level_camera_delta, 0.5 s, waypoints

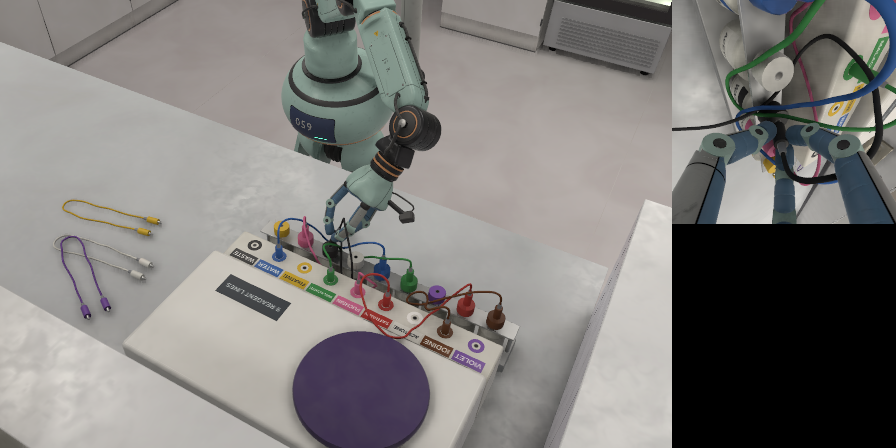R 9 894 886, -56 78 -29, -69 -63 -35, 10, tips 0 -17 149, 9 5 146, -10 6 146. Base. Camera 1027, 1 70 71, 100 -1 0

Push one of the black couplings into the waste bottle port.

R499500500500500500490t500525488i491494496m509494496 B500500500
